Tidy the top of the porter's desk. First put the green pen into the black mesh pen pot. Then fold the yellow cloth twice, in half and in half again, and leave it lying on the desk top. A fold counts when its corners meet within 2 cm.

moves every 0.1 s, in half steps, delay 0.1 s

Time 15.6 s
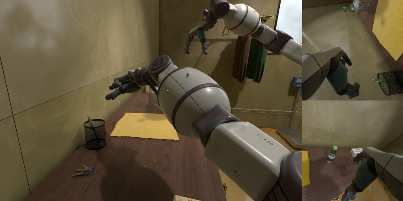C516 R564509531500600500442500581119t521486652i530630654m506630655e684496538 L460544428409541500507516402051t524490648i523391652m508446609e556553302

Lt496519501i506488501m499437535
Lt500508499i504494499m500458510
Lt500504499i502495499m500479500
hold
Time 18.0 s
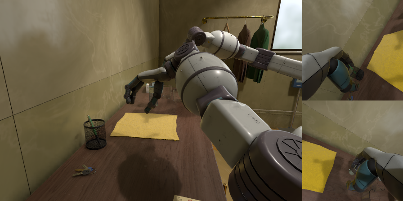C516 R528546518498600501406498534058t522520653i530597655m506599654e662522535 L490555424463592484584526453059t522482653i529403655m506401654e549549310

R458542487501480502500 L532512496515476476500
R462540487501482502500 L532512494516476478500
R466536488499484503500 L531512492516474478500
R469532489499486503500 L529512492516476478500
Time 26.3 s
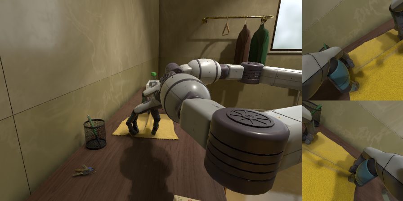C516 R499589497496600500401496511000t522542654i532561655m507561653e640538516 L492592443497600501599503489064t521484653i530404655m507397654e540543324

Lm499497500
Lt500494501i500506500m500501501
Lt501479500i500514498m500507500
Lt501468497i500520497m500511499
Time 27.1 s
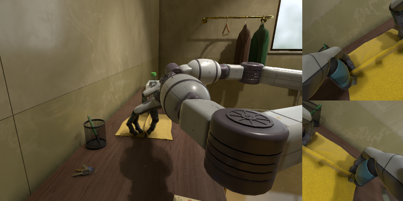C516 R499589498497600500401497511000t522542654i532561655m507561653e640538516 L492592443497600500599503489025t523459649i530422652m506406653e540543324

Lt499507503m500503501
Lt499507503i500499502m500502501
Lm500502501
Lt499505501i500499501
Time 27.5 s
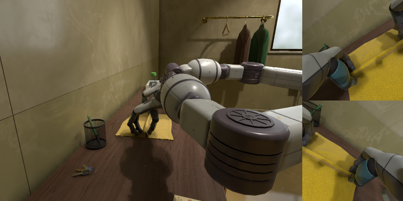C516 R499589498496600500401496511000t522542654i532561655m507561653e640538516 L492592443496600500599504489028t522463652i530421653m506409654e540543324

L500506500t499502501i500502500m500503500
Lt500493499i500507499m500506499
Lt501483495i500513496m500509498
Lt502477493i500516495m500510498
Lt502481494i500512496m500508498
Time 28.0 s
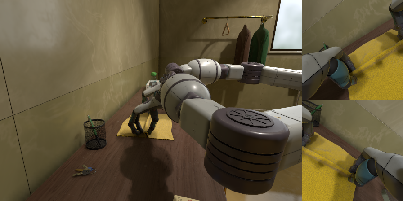C516 R499589497496600500401496511000t522542654i532561655m507561653e640538516 L492592443497600500599503489016t522458651i530428653m506415653e540543324

Li500510497m500506499
Lt501485495i499512496m500505499
Lt501484495i499513496m500504500
Li499514495m500504499
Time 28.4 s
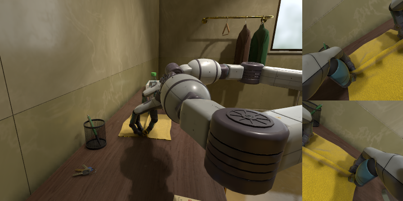C516 R499589497496600500401496511000t522542654i532561655m507561653e640538516 L492592443497600500599504489005t523453650i529431652m506424651e540543324

Lt502482494i500515495m500504500
Li500516494
Lt502481493i500517494m500503500
Lt502480493i499518494
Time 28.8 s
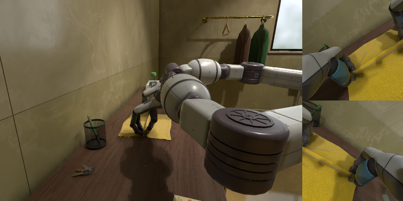C516 R499589497496600500401496511000t522542654i532561655m507561653e640538516 L492592443496600501599504489003t523452651i530431653m506428652e540543324

L499502498m500503499
R500494500 L497482499500502500500t502479492i500518493m500503499
R502484499500502500500 L496460499500504500500t502478491i500519492m500503499
R502458499500506500500 L490436501500506500500
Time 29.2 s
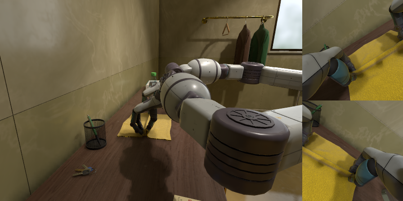C516 R499588498497600500401497511000t522542654i532561655m507561653e640538516 L492590443496600501599504488002t523453652i530431654m506430651e540543324

R500434500500510500500 L484426503500508500500i499519493m500502500
R496422499500510500500 L474422504500510500500t502477491e495492510
R492424501500512500500 L468424506498512501500i501520492e492490513
R488430502500514500500 L463430508498514501500t502476491i500520492m501503499e492488513
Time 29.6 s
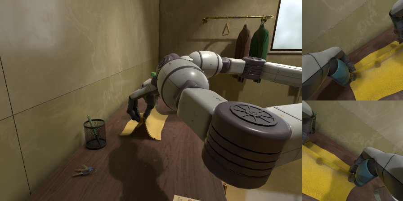C516 R498575497496600500402496518000t522542654i532561655m507561653e640531514 L488574444497600501598503482001t523453652i529432655m506431652e540541325

R488432502502514499500 L461434509501514502500i499521492e494484515
R490442501502512499500 L464444506501512502500e494490513
R492452501500512500500 L468450506500510500500t502476490m500503499e494488515
R492462501500510500500 L475462508500508500500t502475490i501522491
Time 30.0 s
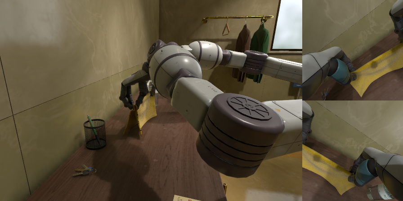C516 R496561498497600501404497527000t522542654i532561655m507561653e637522508 L480561445497600501596504473000t522453652i528432655m507433651e539538328

R492472503 L481470506501508502500
R496482499503504501500 L490484501m500503499
L496492499t502475490
Li493518492
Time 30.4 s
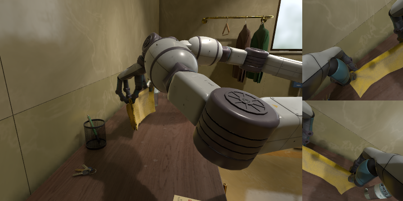C516 R495556498496600502405496532000t522542654i532561655m507561653e635519505 L477556446496600501595504468000t522451652i537435655m506433652e538536331

hold
Lm500504499
Li493519492
hold
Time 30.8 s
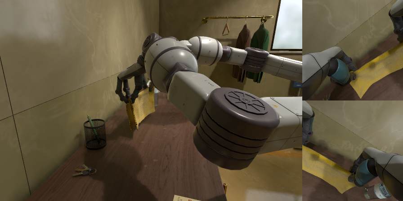C516 R495557498496600502405496532000t522542654i532561655m507561653e635519505 L477556446496600501595504468000t521451652i535434655m506433652e538536330

Li496521491
Lt507475490
Li499522491
Li492519492m501505498
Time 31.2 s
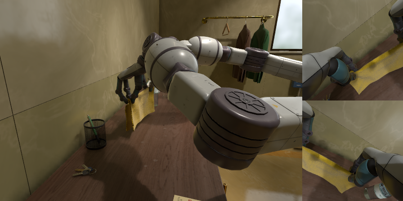C516 R495557498496600502405496532000t522542654i532561655m507561653e635519505 L477556446496600501595504468000t521451652i538437655m506432653e538536330

hold
Lt505475490m500505498
Li502522491
Lm501507497
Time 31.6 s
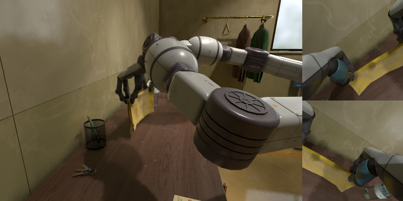C516 R495557498496600502405496532000t522542654i532561655m507561653e635519505 L477556446496600501595504468000t516451652i529434656m505430653e538536331

Lt508474490
hold
Li490516492m500506497
hold
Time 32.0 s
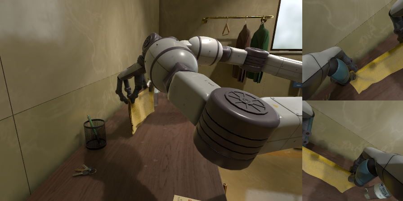C516 R495556498496600502405496532000t522542654i532561655m507561653e635519505 L477556446496600501595504469000t520451652i538438655m506432653e538536330

Li493518492
Li500522491
Lt509475490
Li495520491
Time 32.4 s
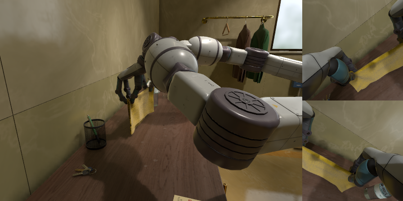C516 R495557498496600502405496532000t522542654i532561655m507561653e635519505 L477556446496600501595504468000t514450652i527435655m505430654e538536331

hold
hold
hold
hold
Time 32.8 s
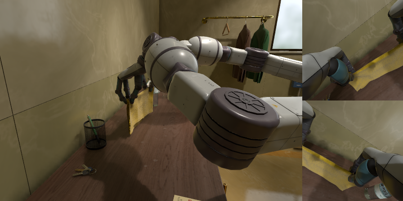C516 R495557498496600502405496532000t522542654i532561655m507561653e635519504 L477556446496600501595504468000t513451651i525435655m505430654e538536331

hold
hold
hold
hold
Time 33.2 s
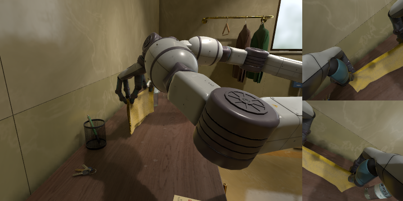C516 R495557498496600502405496532000t522542654i532561655m507561653e635519504 L477556446496600501595504468000t513451651i526435655m505429654e538536331

hold
Lt511474490
hold
hold
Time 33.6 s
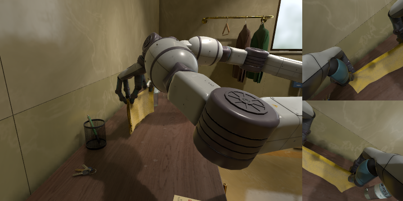C516 R495557498496600502405496532000t522542654i532561655m507561653e635519505 L477556446496600501595504468000t513451651i526435655m505429654e538536331

hold
hold
hold
hold
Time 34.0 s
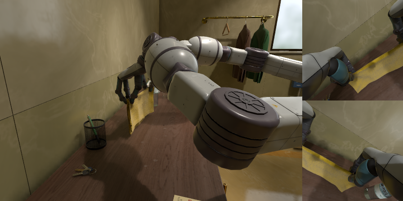C516 R495557498496600502405496532000t522542654i532561655m507561653e635519505 L477556446496600501595504468000t513451651i526435655m505429654e538536331

hold
hold
hold
hold
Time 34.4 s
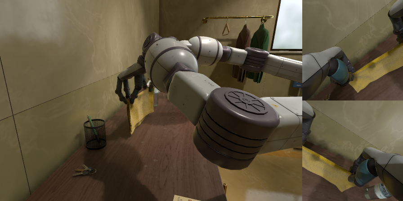C516 R495557498496600502405496532000t522542654i532561655m507561653e635519505 L477556446496600501595504468000t513451651i526435655m505429654e538536331

hold
hold
R515516499 L515518493
R530534494 L530534488
R545548489499500503500 L545546483501500502500
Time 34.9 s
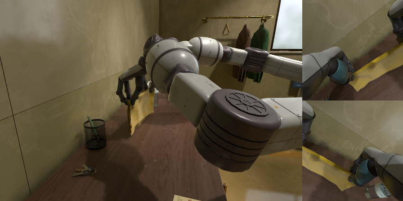C516 R497559497496600502405496532000t522542654i532561655m507561653e636519506 L479558446496600501595504468000t513451651i526435655m505429654e538537330

R553552487499500504500 L553550480501500504500
R558554485502500506500 L556554479502500506500
R559552482502498506500 L558552479504500505500
R561552482502498506500 L560552478504500507500
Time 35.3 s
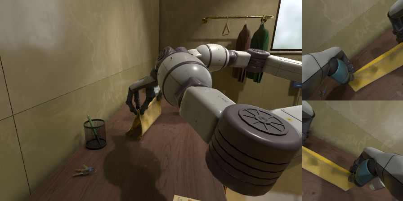C516 R507569494492600503406492532000t522542654i532561655m507561653e645521519 L489568442492600502595508469000t513451651i526435655m505429654e542542322

R561554482503500508500e547530554 L560552478503500508500e516520473
R561552482503500508500e543550553 L560552478503500508500e525524460
R559552482503500508500 L560552478503500508500
R558546483502500506500 L558548477502500506500
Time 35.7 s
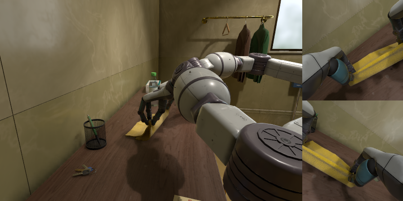C516 R519580490486599505406485531000t522542653i532561655m507561653e655526530 L501579438486599505594515469000t513451651i526435655m505429654e547547314

R556538484 L556538479501500504500
R552532485500500500500 L551532481
R544526487 L545526483
R537520490 L535520486
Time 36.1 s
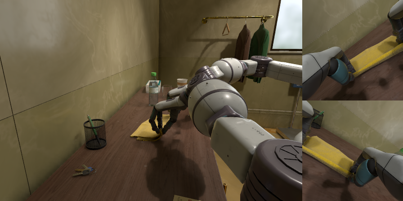C516 R530587486483598506407482531000t522542653i532561655m507561653e662531536 L512587435483598506593518469000t513451651i526435655m505429654e551551307

R527514493i496481492 L528514489
R516508497t502522492i497491496m499500498 L516508492t510483494i503514494m501505498
Rt500507497i498505499m499510500 Lt509500500i503498499m501497500
Rt499496500i498516501m499517502 Lt508511501i503487500m501492500
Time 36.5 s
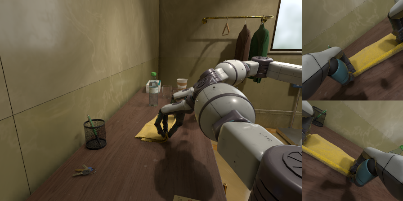C516 R535590484483598506407482531000t521544653i531565655m506564652e665532539 L517589433483598505593518469000t515451651i529434655m505428654e553552305

Rt500492500i499516499m500516502 Lt507514502i501482501m501492500
Rt500490501i499514499m500511501 Lt506513502i501487499m500493501
Rt500495500i499505499m500504500 Lt501506501i500496499m500498501
Rt500499500m500500501 Lt500501500
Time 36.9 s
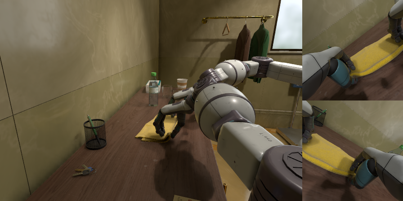C516 R535590485484599506407483531024t521536653i530581654m506580654e665532539 L517589433483598505593517469025t522464653i530419655m506420654e553552305

Ri500498500m500499500 Lt499498500i500502500m500501500
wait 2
R504500499504500513500 L498502501497500491500
R506502498508500525500 L496504501494500481500
R508504499510500530500 L495502504492500477500
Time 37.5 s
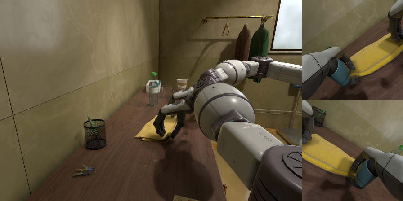C516 R535589485481598507407479531023t521536653i530579654m506579654e666532539 L517589433486599505594515469022t522463654i530421654m506420655e553552305

R508506497510500530500 L494504502492500477500
R507504496510500530500 L494504500492500477500
R507504496509498528500 L494504500493500479500
R504502499506498519500 L496502501496500487500
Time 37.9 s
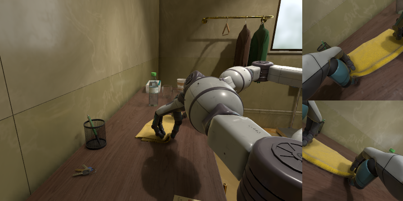C516 R535590484460591514414458529023t521536653i530579654m506579654e670540543 L517590433502600499595497468022t522463654i530421654m506420655e550550309

R502504499503500508500
hold
R499500498m500499500 Lt500498500i500501500m500502500
Rt500504500i500497500m500495500 Lt500494500i500504500m500505500
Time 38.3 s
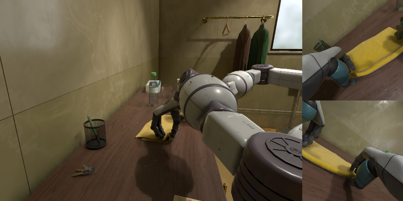C516 R536590484453587516418450527023t521536653i530579654m506579654e672544544 L517590433508600497594491468022t522463654i530421654m506421655e549549310

Lm500505500
Ri500497500m500495500 Lt500494500i500505500m500506500
Rt500503500i500497500m500495500 Lt500495500i500505500m500506500
R500500500t500503500i500497500m500495500 Lt500495500i500505500m500506500
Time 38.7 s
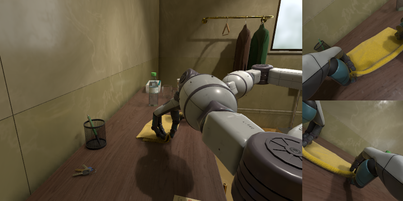C516 R536590484453587516418450527015t521540653i529576654m506574654e672544544 L517590433508600497594491468012t522457654i530424655m506426655e549549310

Rt500503500i500497500m500495500 Lt499495500i500505500m500506500
Rt500503500i500497500m500495500 Lt499494500i500505500m500506500
Rt500504500i500497500m500495500 Lt500494500i500506500m500506500
Ri500496500m500495500 Lt500492499i500507499m500507499
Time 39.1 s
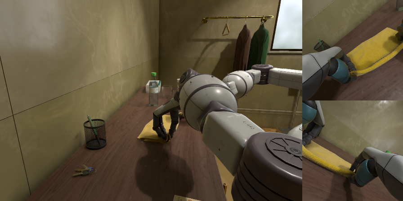C516 R536590484453587516418450527007t522543653i529573654m506568654e672544544 L517590433508600497594491468002t521453654i530429655m506432655e549549310

Rt500504500i500496500m500495500 Lt500496498i500508499
Rt500505500i500496500m500494499 Lt501488496i499507497m500505497
Ri500496500m500495499 Lt502477492i499514494m501508495
Rt500502499i500495500 Lt503466487i499519491m501510494
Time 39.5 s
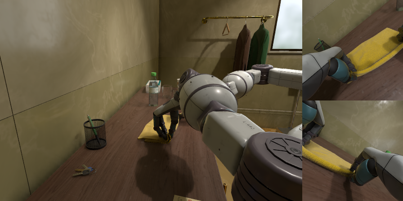C516 R536590484453587516418450527002t522544654i529569655m506564655e672544544 L517590433508600497594491468000t521455655i530433656m505436656e549549310

Ri500494500m500498499 Lt504465486i499521491m501512494
Ri500493499
Rt500508498i500495498m500496498
Rt501519494i500490495m501493496
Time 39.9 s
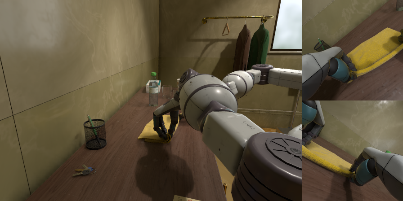C516 R536590484453587516418450527002t522542654i530565656m505563655e672544544 L517590433508600497594491468000t522452654i532432655m505436655e549549310

Rt503529490i499484493m501490495
Rt503532488i499481491m501489494
hold
hold
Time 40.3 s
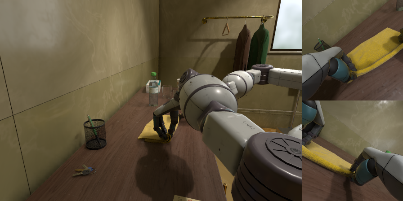C516 R536590484453587516418450527000t522545654i530566655m505562655e672544544 L517590433508600497594491468000t522452654i532432655m505436655e549549310

hold
Rm503490495
hold
hold
hold
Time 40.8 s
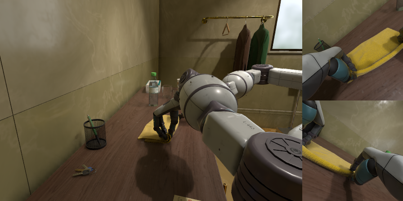C516 R536590484453587516418450527000t523546654i531566655m506561655e672544544 L517590433508600497594491468000t522452654i532432655m505436655e549549310

hold
L498502501
hold
L500502500
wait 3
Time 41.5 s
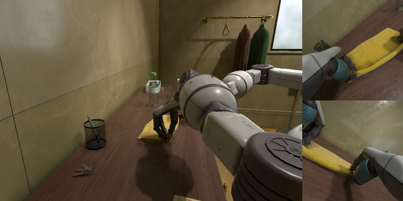C516 R536590484453587516418450527000t523546654i531566655m506562655e672544544 L517590433508600497594491468000t522452654i532432655m505436655e549549310

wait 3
R505486496498508494500 L492486503501508502500
R510468492496516489500 L485470505501516504500
R510454486494522487500 L478456505501522504500
R512450485493524485500 L478450505501522504500
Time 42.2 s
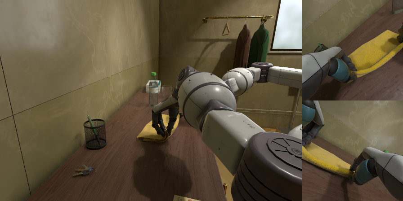C516 R537586484458589517418455534000t523546654i531566655m506562655e670540543 L515587434507600497592493461000t522452654i532432655m505436655e549549310

R512446485492524484500 L475446508503524503500
R510444486492526484500 L476446510503524503500
R507442483492526484500 L473444509504526505500
R508444480491528484500 L473444509504526505500
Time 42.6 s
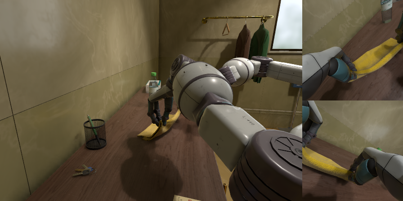C516 R540575481471594518421466551000t523546654i531566655m506562655e664531538 L510575435504600497584495446000t522451654i532432655m505437655e549549311

R508444480489528485500 L473446509503526503500
R508450480489526485500 L476450510503526503500
R506454481489526485500e472446461 L477456512504526505500
R506460479489526485500e475432456 L477462512504524505500
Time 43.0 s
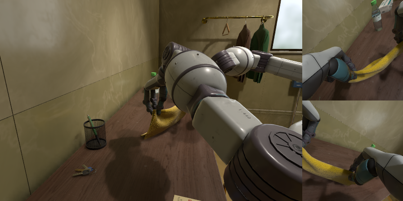C516 R543564476486598513431481570000t522546654i531565655m506562655e656520528 L503563438500600499570499429000t523451654i532432655m505437655e547547313

R506462479487526487500e481428456 L478466511505524503500
R506468481488524489500e487436460 L483468512505524503500
R505474484489522491500e489438460 L485474513503522503500
R504478486489520491500e494442464 L487478513503518503500
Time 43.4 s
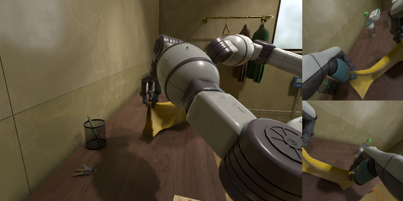C516 R545557471495600506443492582000t522546654i531565655m506562655e653506520 L499556440498600502557503418000t523451654i532431656m505437655e546545315

R503488491492512494500e497466478 L492490507503512501500
L496496501502504499500
hold
hold
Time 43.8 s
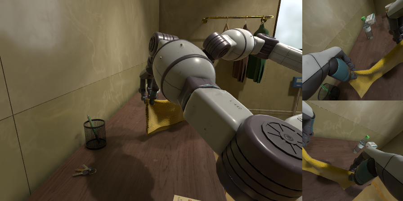C516 R545555470498600503447497585000t522546654i531565654m506562655e652502517 L498555441498600503552504415000t523451654i532431656m505437655e545544316

hold
hold
hold
hold
